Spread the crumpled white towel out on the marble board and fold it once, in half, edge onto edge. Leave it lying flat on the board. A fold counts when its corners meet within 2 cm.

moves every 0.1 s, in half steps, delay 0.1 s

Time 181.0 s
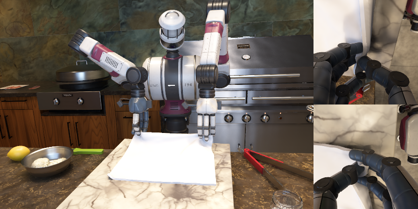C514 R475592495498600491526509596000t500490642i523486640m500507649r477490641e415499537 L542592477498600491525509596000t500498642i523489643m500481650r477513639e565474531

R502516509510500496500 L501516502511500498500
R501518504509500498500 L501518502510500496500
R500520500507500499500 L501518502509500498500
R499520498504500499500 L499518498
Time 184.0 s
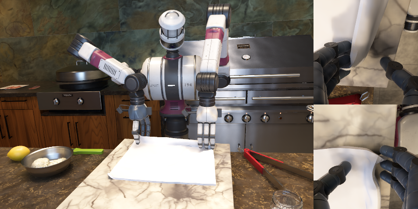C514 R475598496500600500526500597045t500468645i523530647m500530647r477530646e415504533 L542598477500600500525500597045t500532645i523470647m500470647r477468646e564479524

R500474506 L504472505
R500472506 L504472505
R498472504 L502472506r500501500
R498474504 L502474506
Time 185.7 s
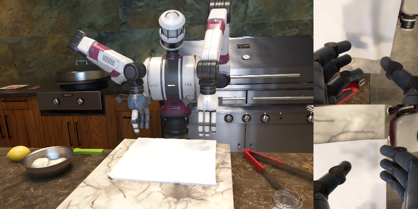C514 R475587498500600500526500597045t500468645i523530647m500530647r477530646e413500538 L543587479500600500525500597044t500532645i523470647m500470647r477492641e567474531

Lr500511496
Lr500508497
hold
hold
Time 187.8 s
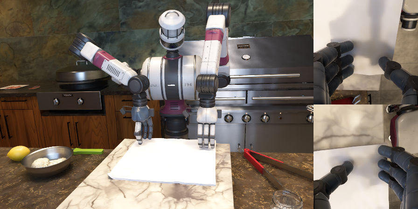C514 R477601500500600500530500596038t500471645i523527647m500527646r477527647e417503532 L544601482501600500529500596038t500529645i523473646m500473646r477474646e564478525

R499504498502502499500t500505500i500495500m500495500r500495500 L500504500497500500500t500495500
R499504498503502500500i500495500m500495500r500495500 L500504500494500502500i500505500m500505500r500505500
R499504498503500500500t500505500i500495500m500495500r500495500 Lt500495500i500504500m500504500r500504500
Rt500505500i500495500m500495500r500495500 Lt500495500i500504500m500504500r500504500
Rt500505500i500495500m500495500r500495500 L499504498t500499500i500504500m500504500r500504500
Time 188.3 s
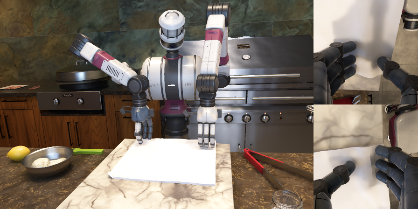C514 R477601500500600502530498595029t500475645i523522647m500522647r477522647e417504532 L544601483500600497529503596032t500527645i523477646m500478646r477478646e564478526

Rt500505500i500495500m500495500r500495500 Li500504500m500504500r500504500
Rt500505500i500495500m500495500r500495500 Li500504500m500504500r500504500
Rt500505500i500495500m500495500r500495500 Li500504500m500504500r500504500
Rt500505500i500495500m500495500r500495500 Li500504500m500504500r500504500
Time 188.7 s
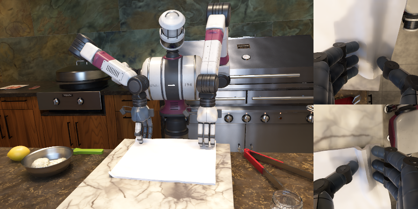C514 R477601500501600502530498595019t500480645i523517647m500516646r477517646e416504532 L544601483500600498529502596027t500527645i523482646m500482646r477482646e564478526

Rt500505500i500495500m500495500r500495500 Li500504500m500504500r500504500
Rt500505500i500495500m500495500r500495500 Li500504500m500504500r500504500
Rt500504500i500495500m500495500r500495500 Li500504500m500504500r500504500
Rt500504500i500495500m500496500r500495500 Li500504500m500505500r500504500
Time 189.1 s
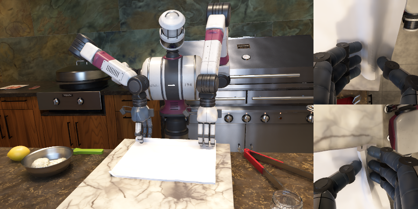C514 R477601500501600502530498595008t500485645i523511646m500511646r477511646e417504532 L544601483500600498529502596023t500527645i523486646m500486646r477486646e564478526

Rt500505500i500495500m500495500r500495500 Li500504500r500504500
Ri500495500m500495500r500495500 Li500505500m500505500r500504500
Rt500505500i500495500r500495500 Lm500505500r500504500
Rt500501499i500495500m500498499r500495500 Li500505500m500505500r500504500
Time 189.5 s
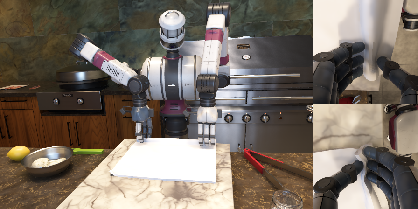C514 R477601500500600502530498595003t500488645i523506647m500509647r477506646e417504532 L544601483500600498529502596019t500527645i523490646m500490647r477491646e564478526

Rt500501499i500495500r500495500 Li500505500m500505500r500504500
Rt500505498i500499499m500495498r500499499 Li500505500m500505500r500504500
Rt500509497i500498498m500493498r500498498 Li500505500m500505500r500504500
Rt500511496i500498498r500498498 Li500505500m500504500r500504500
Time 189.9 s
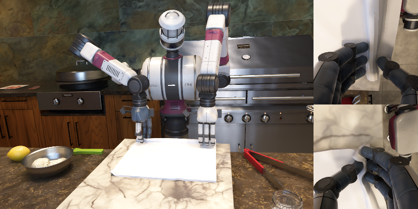C514 R477601500501600502530498595003t500487645i523502647m500508647r477502647e417504532 L544601483500600497529503596014t500527645i523495647m500496647r477495646e564478526

Lt500497500i500501500m500501500r500500499
Lt500493499i500502499m500502499r500501500
Lt500490498i500503498m500503498r500502499
Rt500511496i500498499m500492497r500497499 Lt500489497m500504498r500503499
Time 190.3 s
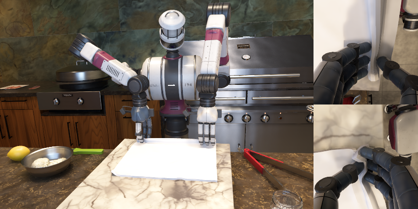C514 R477601500501600502530498595002t500489645i523501645m500509647r477502646e417504532 L544601483500600498529502596010t500526645i523498647m500499647r477498646e564478526

Rt500516493i500495498m500489496r500494498 Lt500486495i500506497m500507497r500506497
R498502501t500517491m500488495r500494497 Lt500486495i500507497m500508497r500506497
Rt500517492 Lr500505498
hold
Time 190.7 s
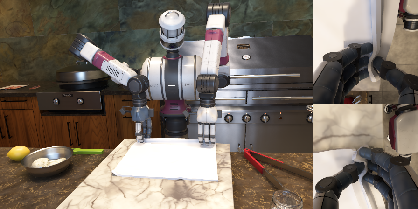C514 R477601500501600502530498595001t500490645i523499645m500509647r477501645e416504532 L543601482499600497529503596003t500520644i523502644m500500646r477503644e564478526

Lr500502500
R499502498 L500502500r500502500
L500500500
R500502500 Lt500487495m500509496
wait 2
R499498498 L502498499i500504498
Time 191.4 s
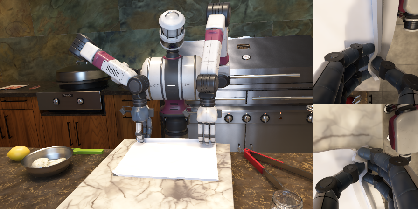C514 R478601500501600502530498595001t500490645i523498644m500509647r477500645e417504532 L543601482499600497529503596002t500519644i523504644m500499646r477506643e564478526

R499496496 L502496496
R496492493 L499492493
R496488490498500501500 L498486491502500499500i500504499
R495484488497498500500 L498482489
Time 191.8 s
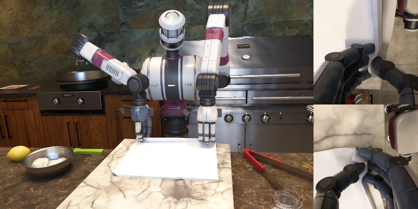C514 R477599499500600502530498595001t500490645i523498644m500509648r477501645e416504532 L543599481500600497529503596002t500519644i523505644m500499646r477506643e564478526

R497480487 L498480486502498499500
R495476483i500498499 L498478483504498499500t500487495
R496474480498500501500 L498476480
R496472477498498501500 L497474479503500500500
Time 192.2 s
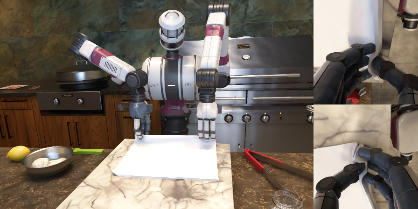C514 R476595495501600501529499596001t500491645i523498644m500510648r477501645e416502533 L543594478500600499528500596002t500519644i523505644m500499646r477506643e565477527

R495470476 L496470477502498499500
R493468474 L496470474502498499500
R493468471 L495470473
R495470470500498500500 L495472473
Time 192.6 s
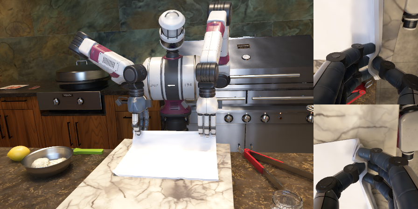C514 R475588490500600500528500596001t500491645i523497644m500510648r477501645e416501534 L542588473501600501527499596002t500519644i523505644m500499646r477506643e566477527

R493472471 L495474473500498500500
R491476468 L493478471
R491480465500498500500 L492480470
R491484465 L492482467498498501500
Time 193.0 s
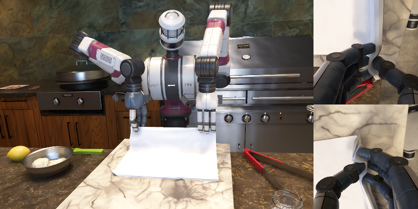C514 R474582483500600501527499596001t500491645i523497644m500510648r477501645e417501534 L540583467501600501526499597002t500519644i523505644m500499646r477506643e566477526

R491484463498496501500 L492486464498496501500
R490486461 L492488464500496500500
R490490458500496500500 L492492464
R491496460 L493496461500498500500
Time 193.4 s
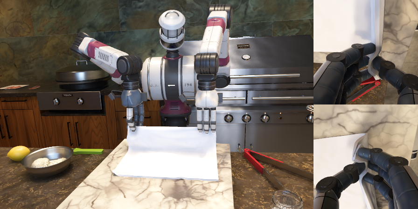C514 R472579475500600500524500597001t500491645i523497644m500510648r477500645e419502532 L539579460500600500523499597002t500519644i523505644m500499646r477506643e565480523

R491502460497498500500 L493502461500496500500
R491508463498498501500 L494508463
R491512463500496500500 L492512464499498498500
R490516461 L492518464499498498500
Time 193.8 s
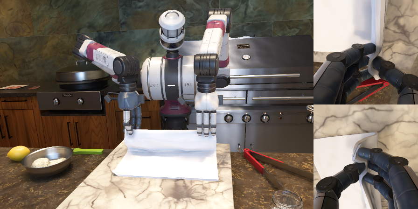C514 R470579467500600501522499597001t500491645i523497644m500510648r477500645e421505528 L537580452501600501521499598002t500519644i523505644m500499646r477506643e563484517

R490520461 L494520466
R492522464 L495522467498498501500
R494524466498498501500 L495522470
R492526470 L493524471
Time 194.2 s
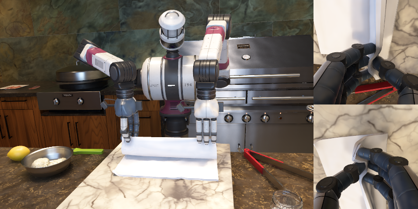C514 R468584459500600501521499598001t500491645i523497644m500510648r477500645e424510523 L535584444501600500520500598002t500519644i523505644m500499646r477506643e561490512

R492526473 L493526474
R493526474 L496528477
R496526477 L498526480500498500500
R495526483 L498524483
